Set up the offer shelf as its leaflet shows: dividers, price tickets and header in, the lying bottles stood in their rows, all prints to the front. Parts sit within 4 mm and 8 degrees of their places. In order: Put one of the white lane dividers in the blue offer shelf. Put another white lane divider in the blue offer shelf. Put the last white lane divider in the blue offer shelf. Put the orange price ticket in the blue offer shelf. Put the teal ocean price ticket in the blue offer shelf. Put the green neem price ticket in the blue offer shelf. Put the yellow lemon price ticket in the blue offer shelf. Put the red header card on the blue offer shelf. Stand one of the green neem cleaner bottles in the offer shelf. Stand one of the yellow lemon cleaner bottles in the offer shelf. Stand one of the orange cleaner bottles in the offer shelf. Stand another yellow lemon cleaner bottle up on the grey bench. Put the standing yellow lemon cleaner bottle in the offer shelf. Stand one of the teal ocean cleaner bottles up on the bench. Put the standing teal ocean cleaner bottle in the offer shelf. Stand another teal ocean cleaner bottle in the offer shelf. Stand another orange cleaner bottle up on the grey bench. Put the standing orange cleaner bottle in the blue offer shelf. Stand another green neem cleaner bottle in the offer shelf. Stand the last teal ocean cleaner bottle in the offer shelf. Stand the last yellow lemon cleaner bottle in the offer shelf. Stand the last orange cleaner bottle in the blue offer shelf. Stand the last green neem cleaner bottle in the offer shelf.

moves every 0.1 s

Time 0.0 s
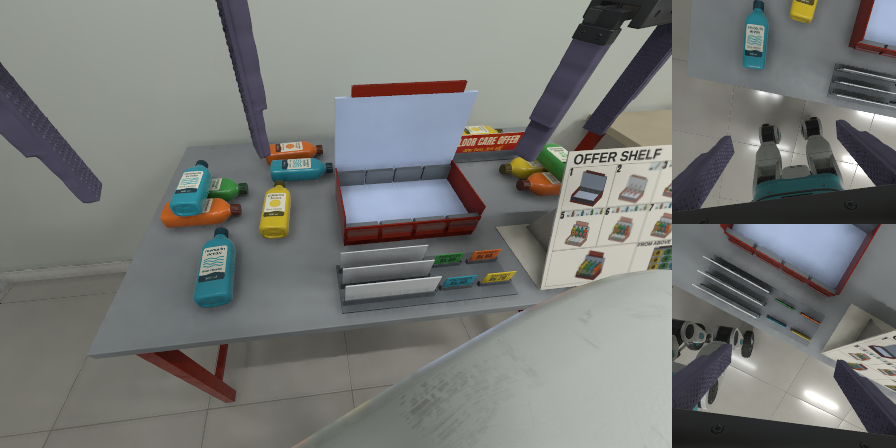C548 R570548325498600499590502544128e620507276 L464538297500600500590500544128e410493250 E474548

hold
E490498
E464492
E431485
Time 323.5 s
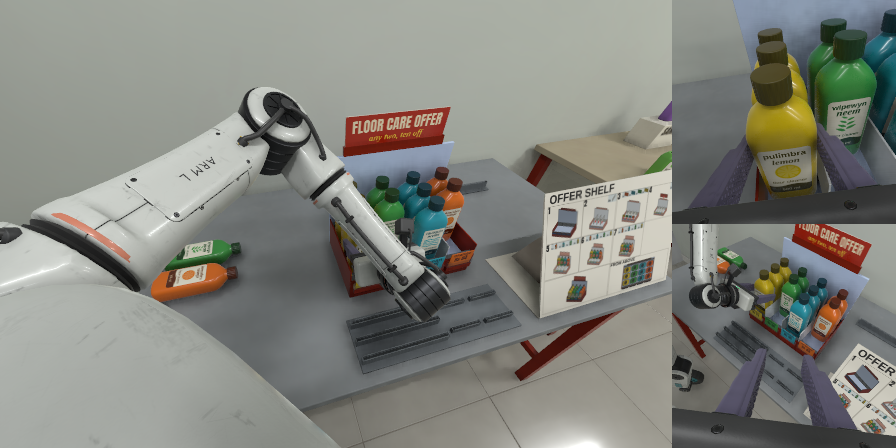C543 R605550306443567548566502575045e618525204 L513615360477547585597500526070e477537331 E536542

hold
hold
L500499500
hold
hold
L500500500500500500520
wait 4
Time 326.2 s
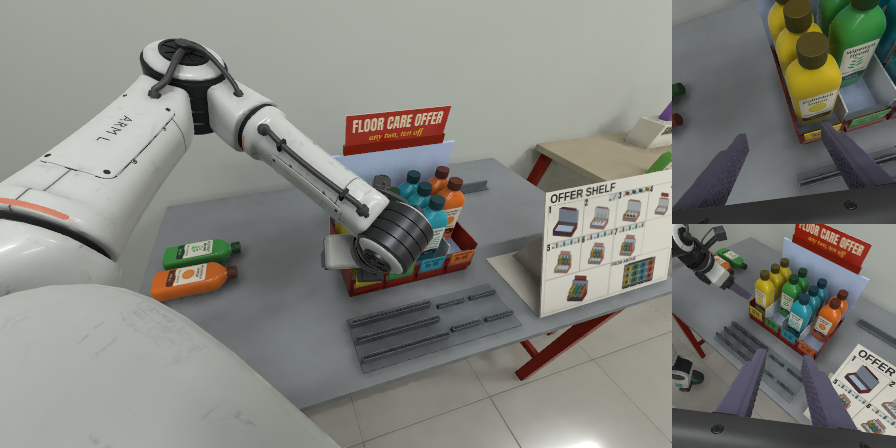C543 R605549306443567548566502575045e618525205 L503607337486583555599509510090e454525335 E536542

L471506500487511505460e453497501
L474508504488511505500
L477509506488512505470
L478510508488512505500
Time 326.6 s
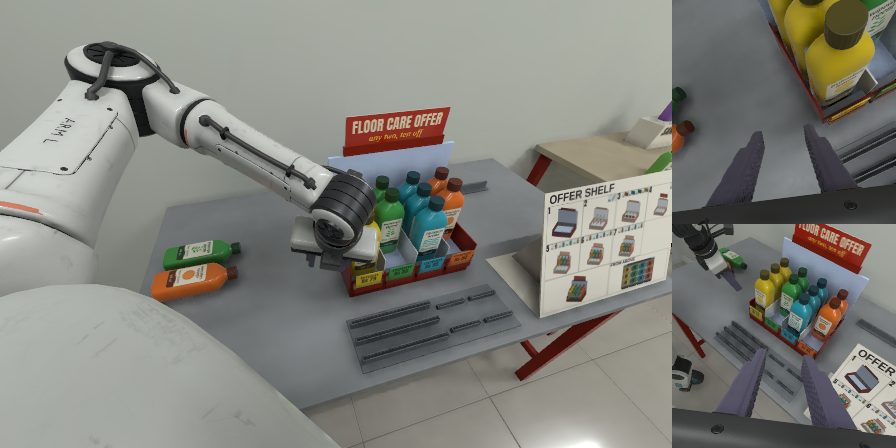C543 R605550306443567548566502575045e618525204 L492612339489591540598516490050e433526335 E536542

L479509509488512505500
L479509508488513505500
L478509508488513505500
L477509508488513505500
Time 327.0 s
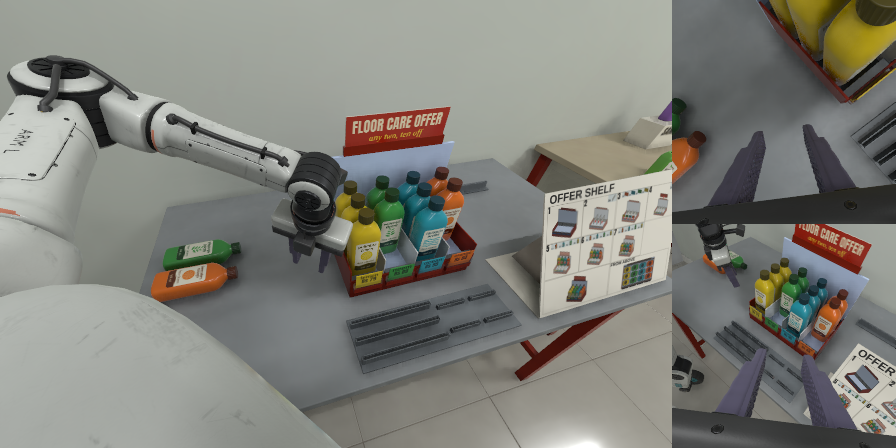C543 R605550306443567548566502575045e618525204 L482616343488596525593519468048e419529332 E536542

L478509508488513505500
L478508509489512505500
L477508509489512505500
L477509508488513505500
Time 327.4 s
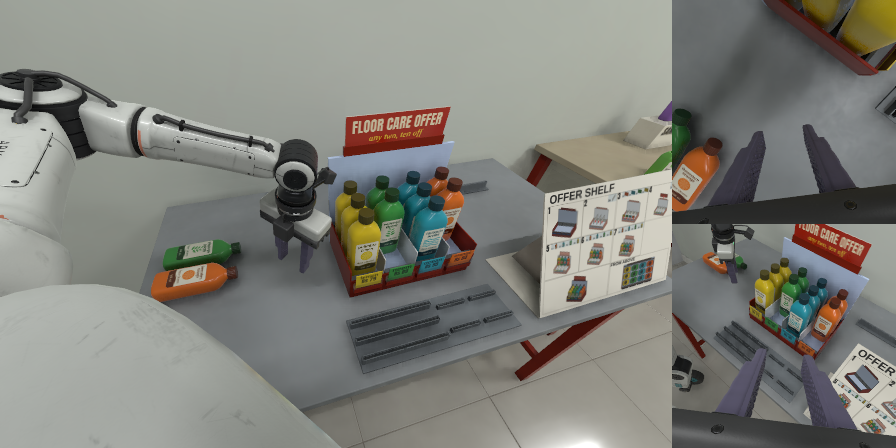C543 R605550306443567548566502575045e618525204 L472620346485598510584518448048e411532329 E536542

L477509508488513505500e495501497
L477508508489513505500
L477507509489513505500
L477507509488512505500
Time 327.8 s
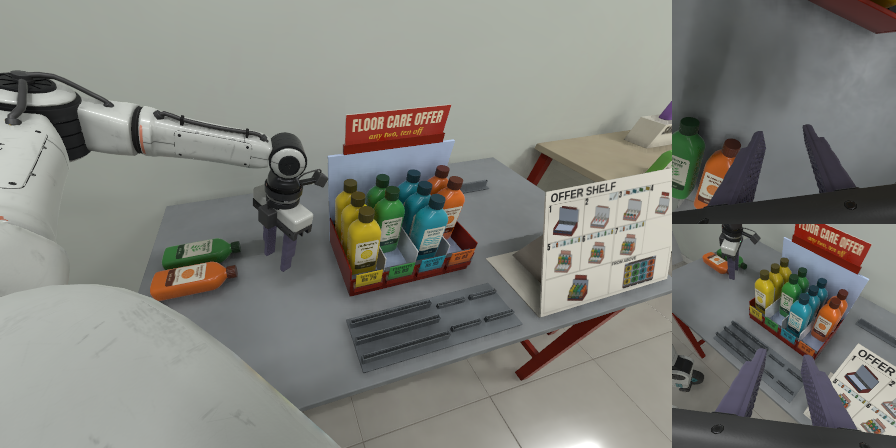C543 R605548306443567548566502575045e618524205 L462622350479598496571512430048e409532328 E536542

L477507509488512505500
L477507508488513505500e504508503
L477507508489513505500
L477507509489513505500
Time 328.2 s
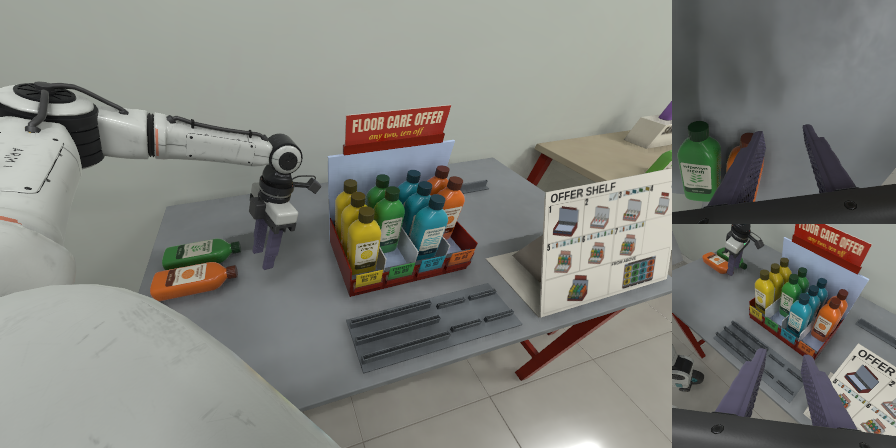C543 R605549306444567548566502575045e618525205 L452625353470594483555503417048e411535329 E536542

L477507510489513505500
L477507509488513505500
L477507509488513505500
L477507510489513505500
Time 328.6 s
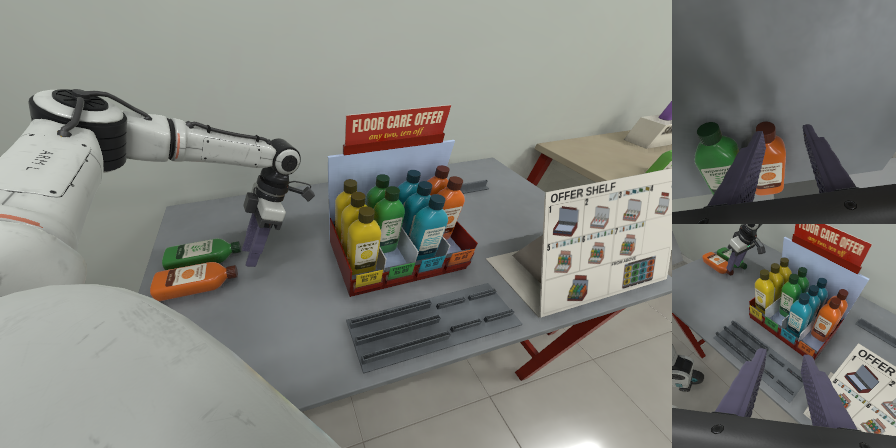C543 R605549306444567548566502575045e618525205 L442628357459587473538490408048e417537331 E536542

L477507510489512504500
L480506509491510504500
L484504507493509503500
L490503505496506502500
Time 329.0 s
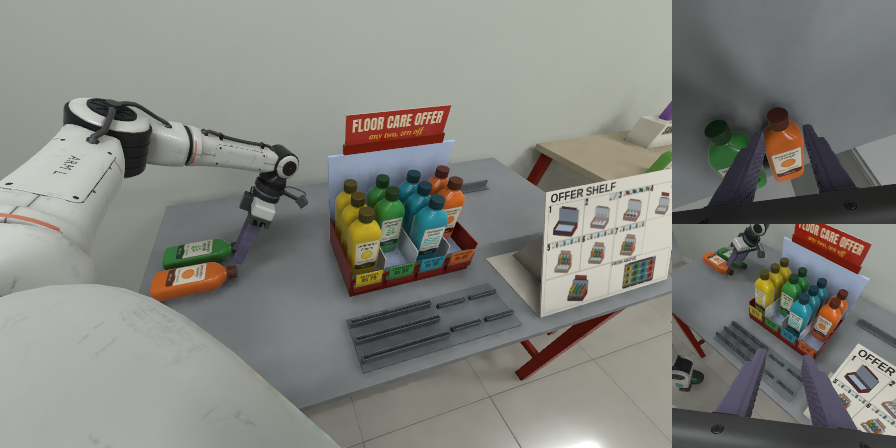C543 R605549306444567548566502575045e618525205 L434631361451581468526479406048e422540333 E536542

L493502503498503502500
L496501501499502501500
L499500500
hold
hold
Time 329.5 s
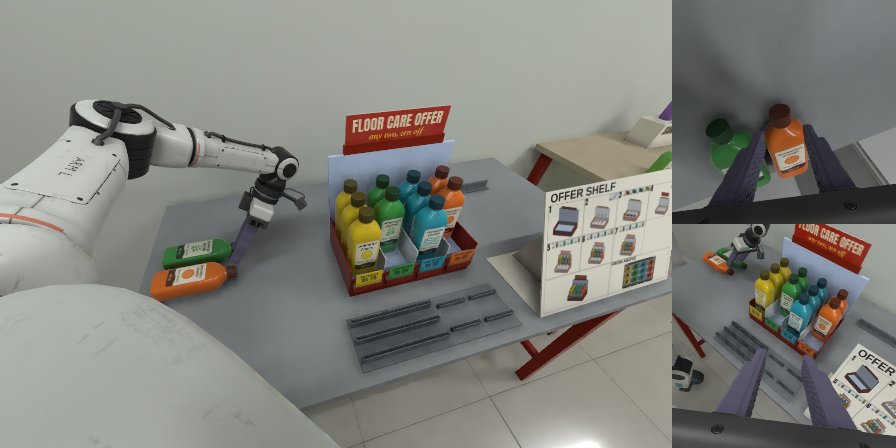C543 R605549306443567548566502575045e618525205 L433631361449580468524478405048e423541334 E536542

L500502500
L499506499
L498511498e503502501
L497515497500499500500
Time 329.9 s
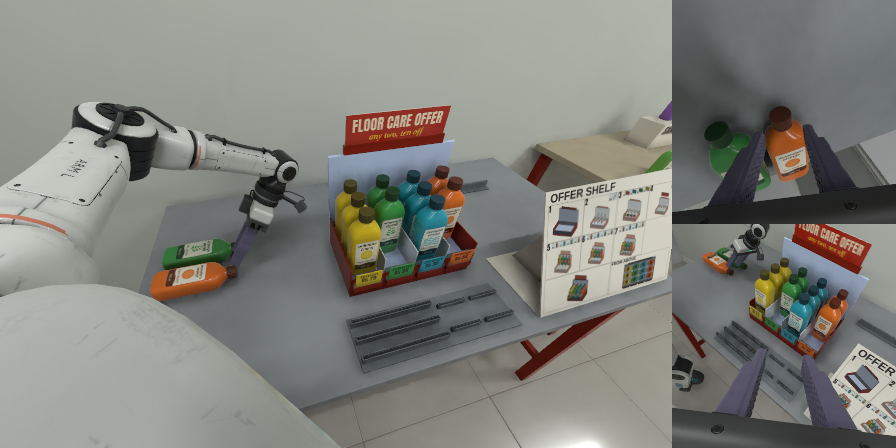C543 R605549306443567548566502575045e618525205 L432634361449580468524478405048e423542334 E536542

L497516497
L496516496
L494516496500500500500e496511498
L492515495
